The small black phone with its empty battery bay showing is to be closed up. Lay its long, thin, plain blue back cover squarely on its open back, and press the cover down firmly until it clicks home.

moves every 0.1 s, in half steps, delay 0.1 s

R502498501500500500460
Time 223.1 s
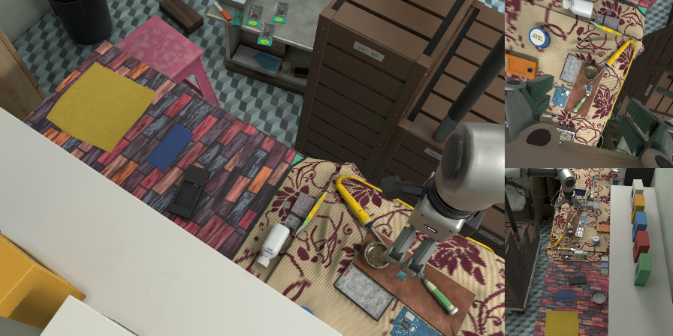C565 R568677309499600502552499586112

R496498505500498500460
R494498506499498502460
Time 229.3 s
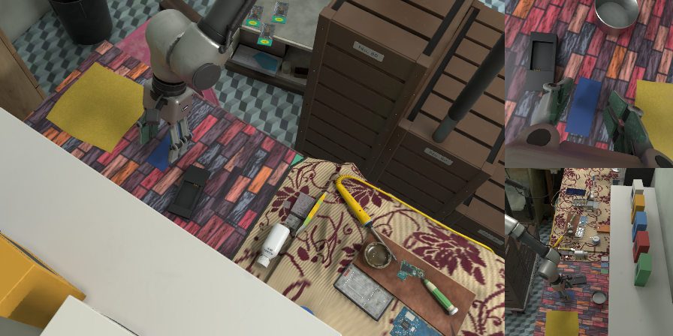C565 R463719369478592468415498553064

R503506499
R503506499
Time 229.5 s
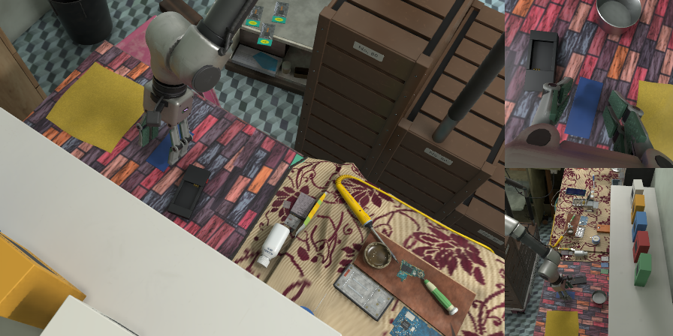C565 R463720369478592468415498552064

R503506497
R503508497
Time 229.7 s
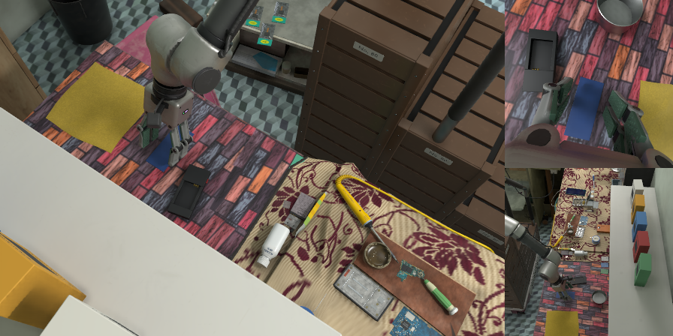C565 R463721368478592468415498552064

R501508498
R500506500
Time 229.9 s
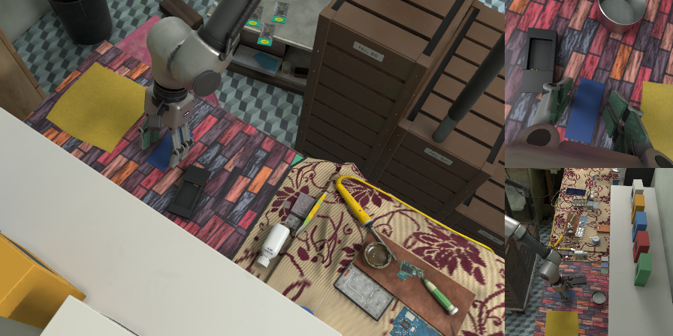C565 R463723368478592468415498552064

R502504501
R502506501
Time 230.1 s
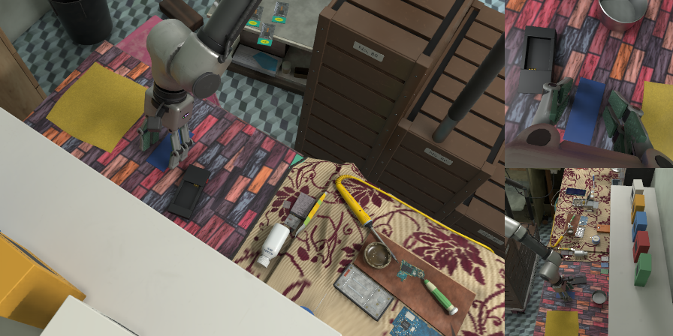C565 R463723368478592468415498552064

R502496501
hold
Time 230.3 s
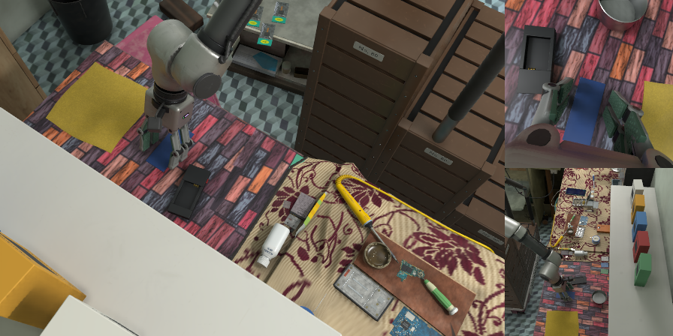C565 R463723368478592468415498552064

hold
hold
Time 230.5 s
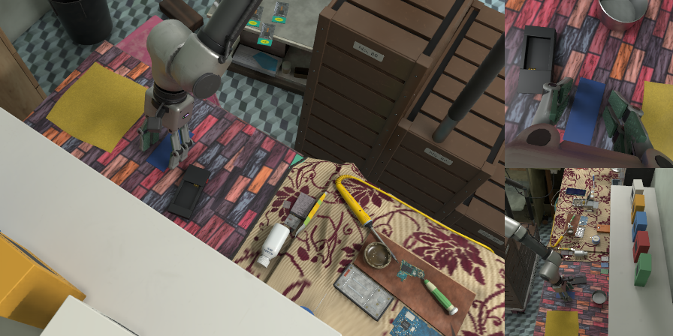C565 R463723368478592468415498552064

hold
hold
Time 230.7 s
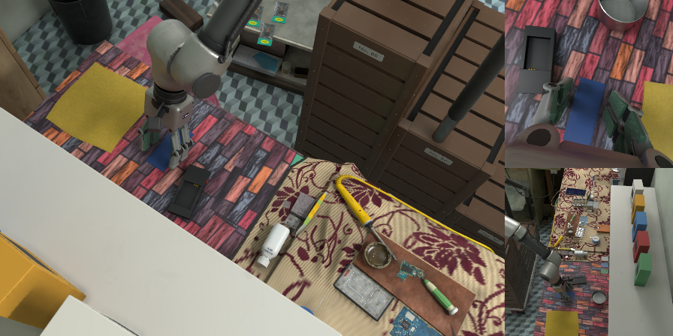C565 R463723368478592468415498552064

R502496501500500500475
hold
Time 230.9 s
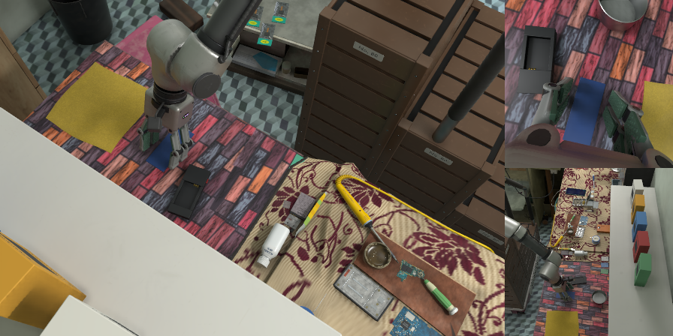C565 R463723368478592468415498552064

hold
hold
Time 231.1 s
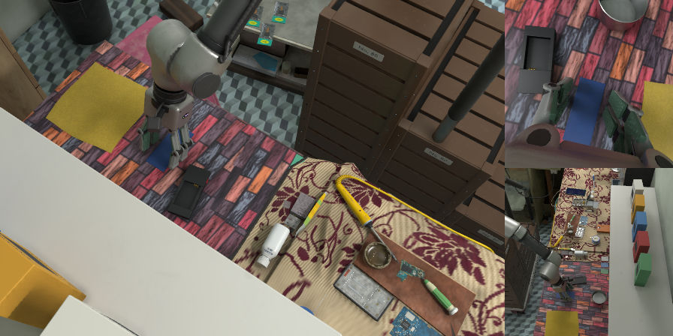C565 R462723368478592468415498552064

hold
hold
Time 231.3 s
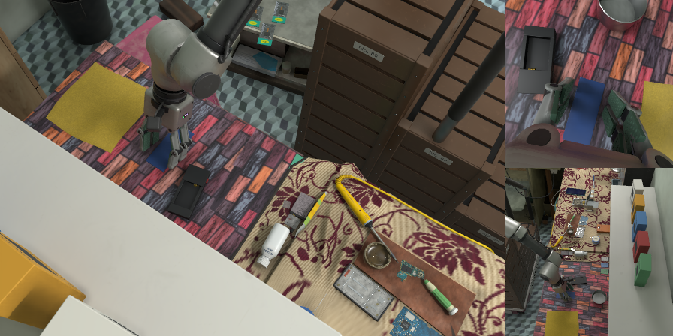C565 R462723368478592468415498552047

R504500499
hold
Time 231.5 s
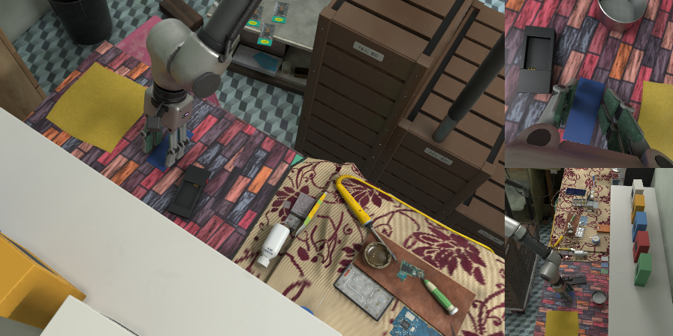C565 R462723368478592469415497552047

hold
R504500499500498500490
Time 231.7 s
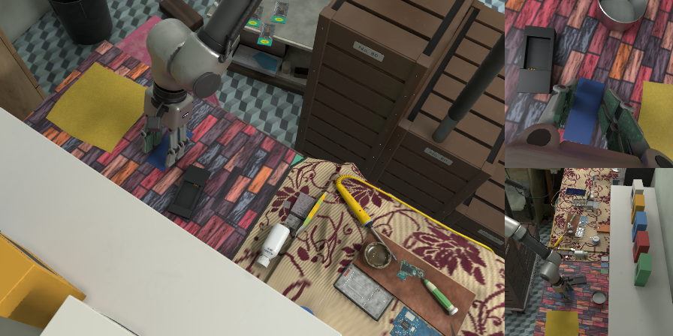C565 R462723368478592469415497552047

hold
hold
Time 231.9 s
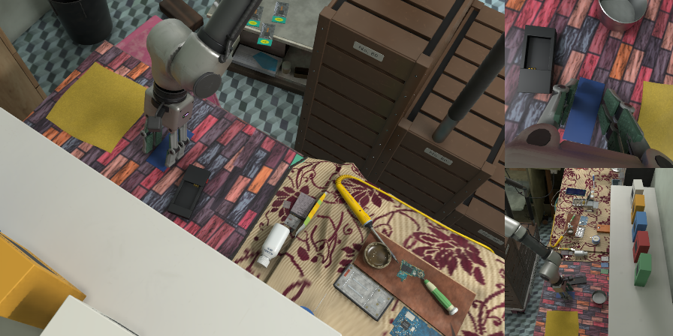C565 R463723368478592468414497552046

hold
hold
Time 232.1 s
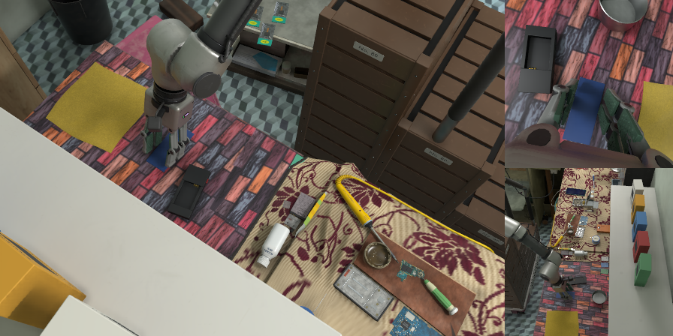C565 R463723368478592468414497552046

hold
hold
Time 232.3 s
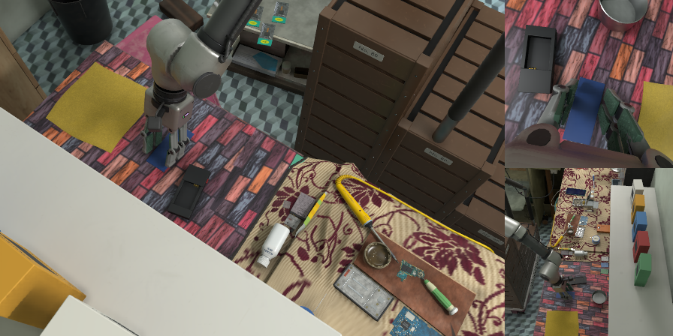C565 R463723368478592468414497552046

R503492499
R503484497
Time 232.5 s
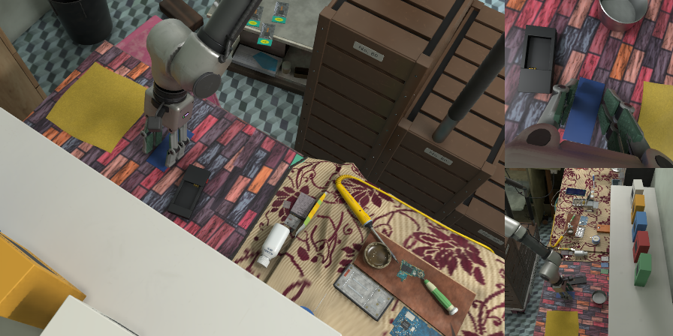C565 R463723368478592469414497552046

R499470483499494502500
R496462467499486502500
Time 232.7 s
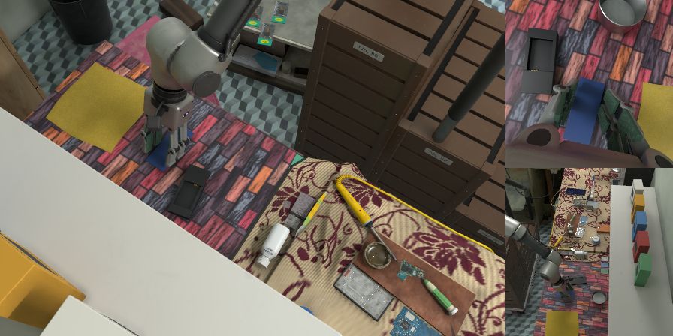C565 R462720366478592468414497550046

R490464446500480500500
R488470433498478499500
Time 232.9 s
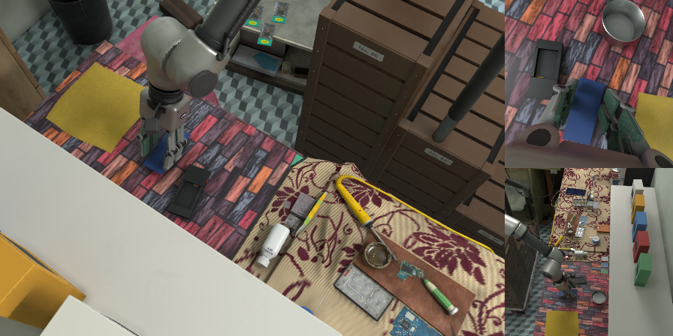C565 R462717363480592467411497546046

R490484438498480499500
R493494456498484499500
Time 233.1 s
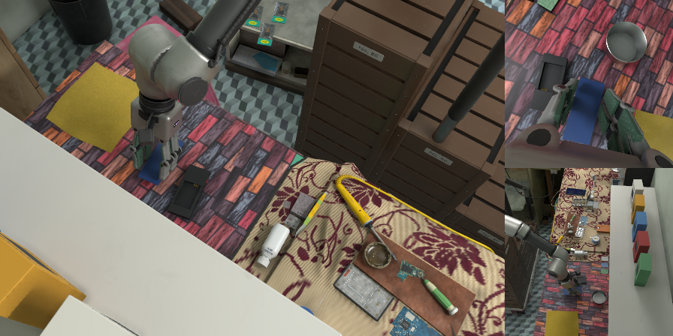C565 R460715354484592465407497536046

R497498476
hold
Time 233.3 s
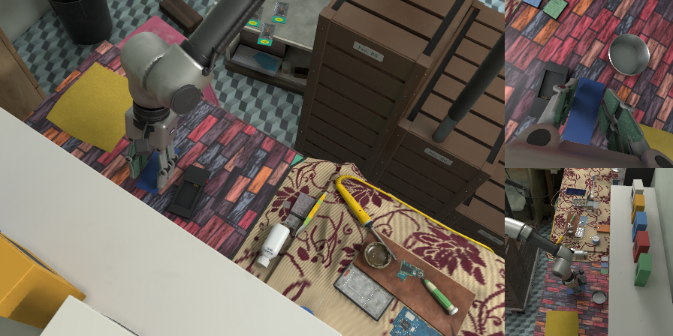C565 R459715351485592464406498533046

R502498501499500502500
hold
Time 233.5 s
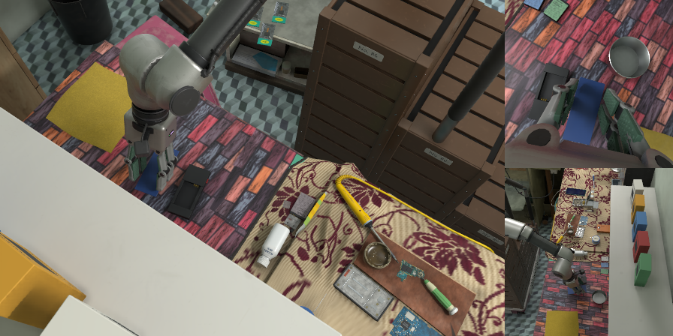C565 R459715351485592464406498533046

R502496501
hold
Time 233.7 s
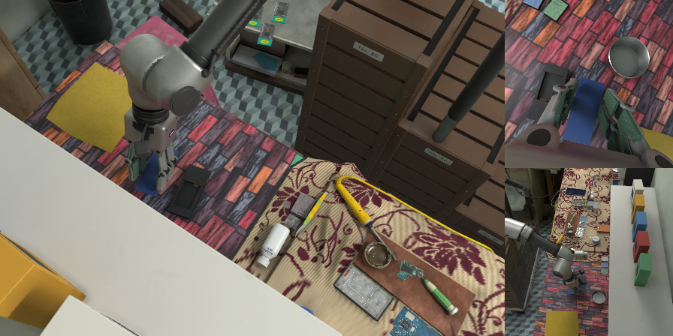C565 R459715351485592464406497533046

hold
hold
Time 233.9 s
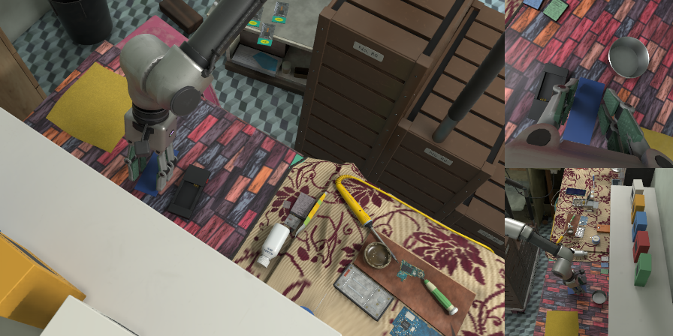C565 R459715351485592464406497533046

R527496488
R553498473
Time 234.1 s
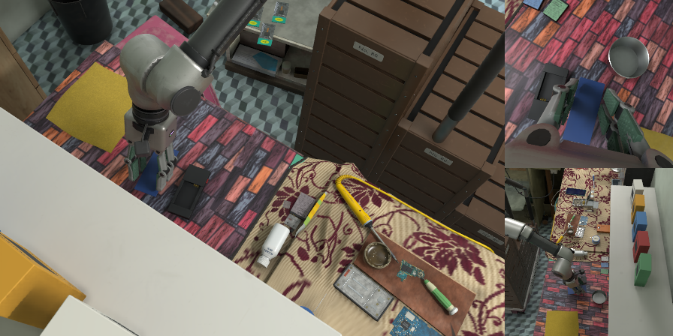C565 R461715350485592464406498533046

R563500466
R560504469500498500500
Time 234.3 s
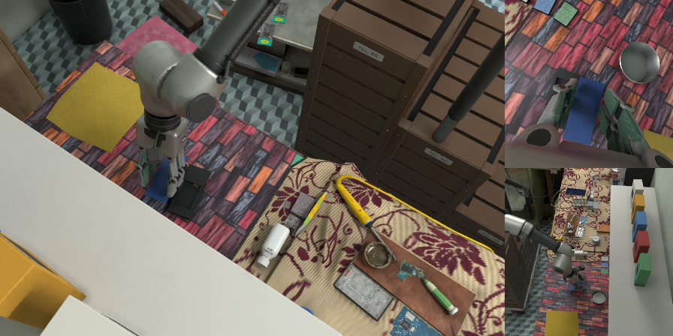C565 R466715347485592464406497533046

R548506475
R533506483
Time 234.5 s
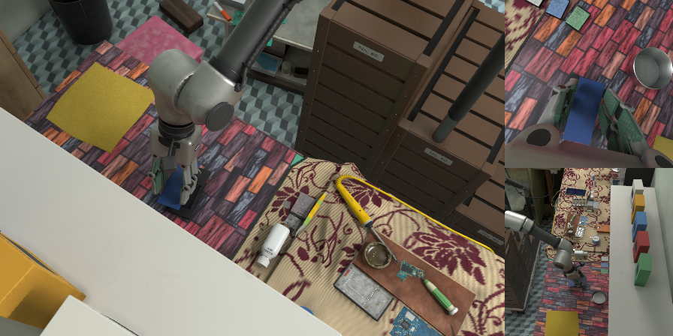C565 R472717344485592464405497532046

R519506492501500498500
R511506497
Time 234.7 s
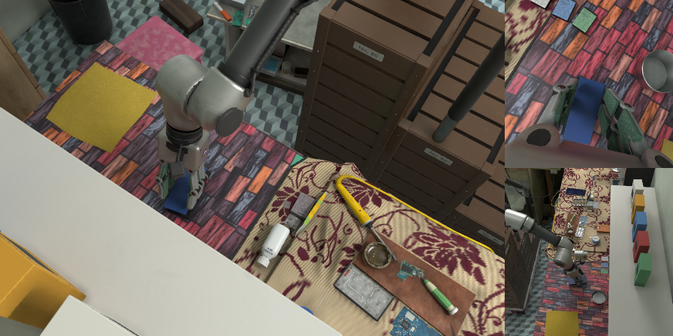C565 R475718342485592464405498532046

R504506499
R502504501
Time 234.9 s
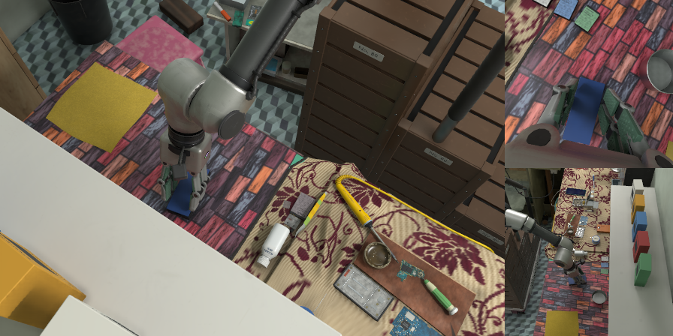C565 R475719342486592464405498532046

R502504501
R502504501
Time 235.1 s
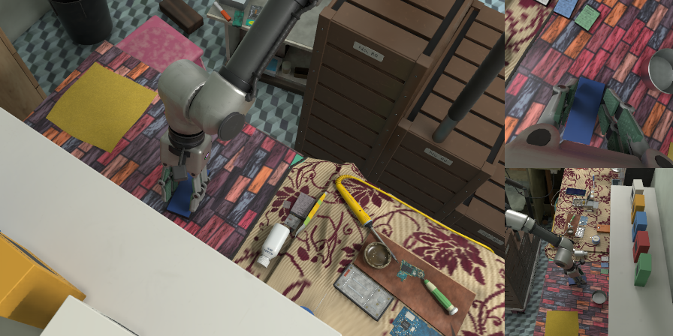C565 R475719342486592464405498532046

R502506501
R504508501
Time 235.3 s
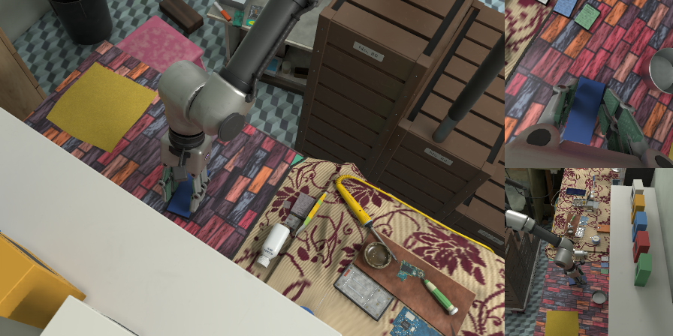C565 R475720342486592464405498532046

R504510501
R504514499
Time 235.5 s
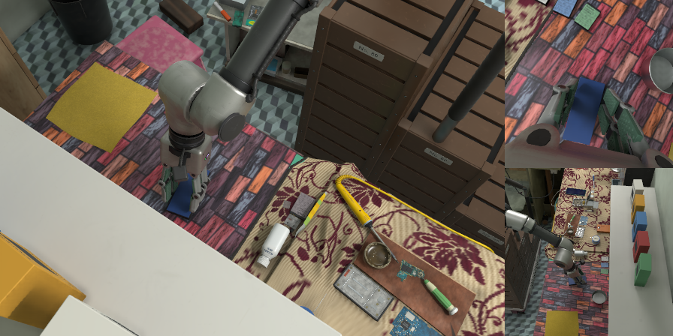C565 R475720342486592464405498532046

hold
R504512501
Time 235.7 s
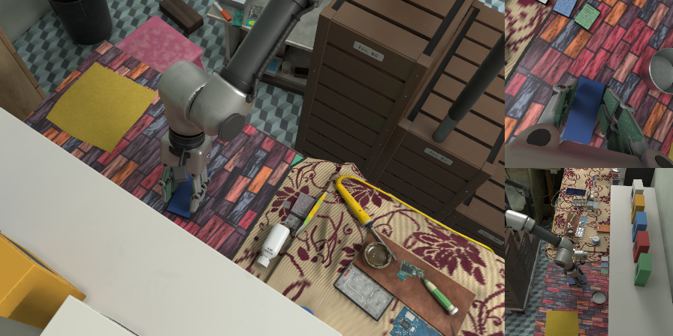C565 R475720342486592465405498532046

R504506501
R504500501
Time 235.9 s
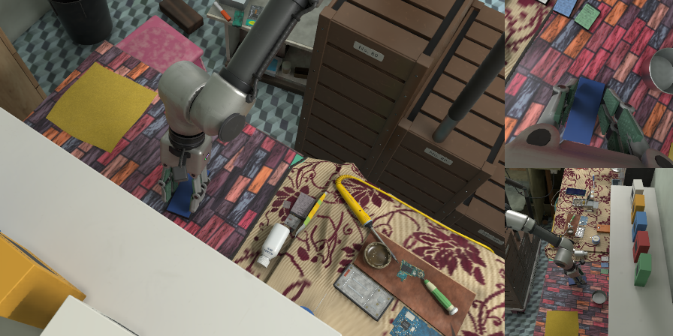C565 R475720342486592464405498532046

R504498501
hold
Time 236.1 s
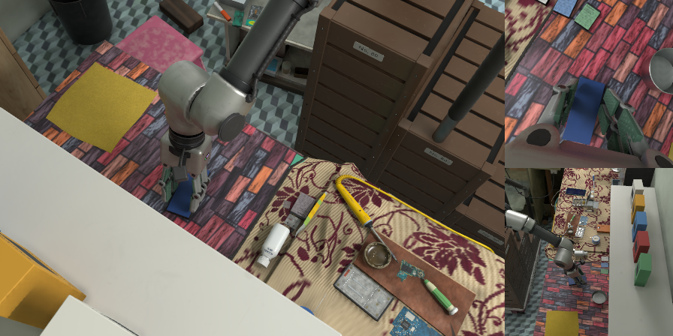C565 R475720342486592464405498532046

hold
R504498501499500502517
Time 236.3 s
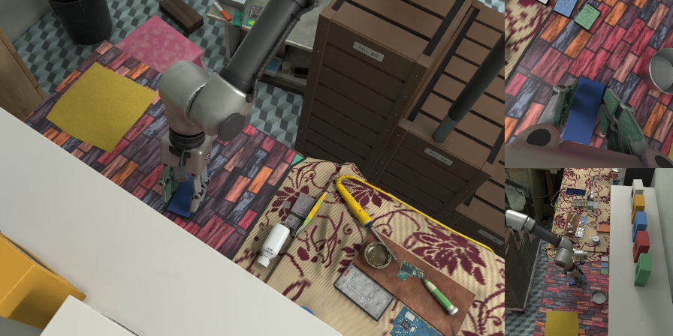C565 R475720342486592464405498532046

hold
R502498501500500500500
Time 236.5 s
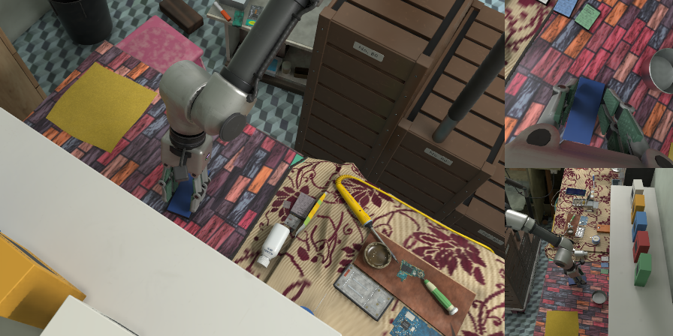C565 R476720342485592464405497532046

hold
hold
